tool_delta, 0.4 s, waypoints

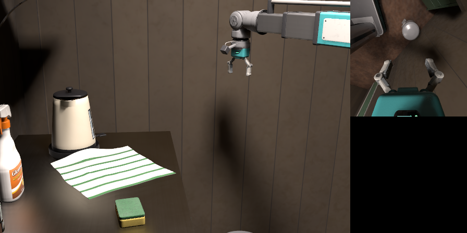R 238 305 1521, 0 100 0, -74 0 67, 68. Camera 1486, 0 30 96, 100 0 0

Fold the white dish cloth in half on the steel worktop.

R641513500500501524489
